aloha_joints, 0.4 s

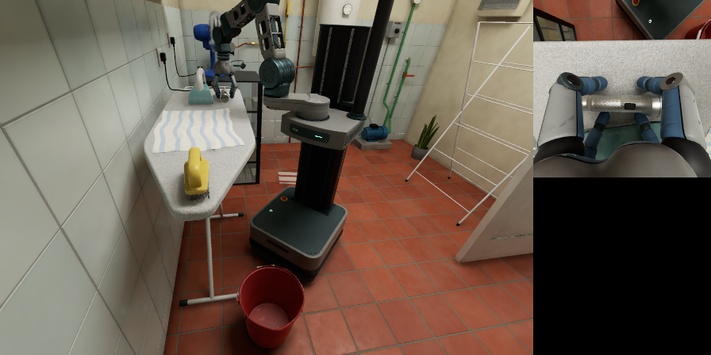R joints 60 38 12 114 0 55 -96, 102 -483 906, 1 0 -100, 100 -1 1, 73, tips 0 -46 157, 46 0 158, 0 46 158, -46 0 158. Torso joints 543. Camera 1037 425 1229, -70 -46 -55, -58 82 4
[1.040, 0.659, 0.205, 1.985, -0.008, 0.956, -1.678, 0.45, 0.000, -0.046, 0.157, 0.046, 0.000, 0.158, 0.000, 0.046, 0.158, -0.046, 0.000, 0.158, 0.543]

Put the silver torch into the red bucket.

[1.038, 0.660, 0.215, 1.996, -0.007, 0.932, -1.679, 0.45, 0.000, -0.046, 0.158, 0.046, 0.000, 0.158, 0.000, 0.046, 0.158, -0.046, 0.000, 0.158, 0.543]
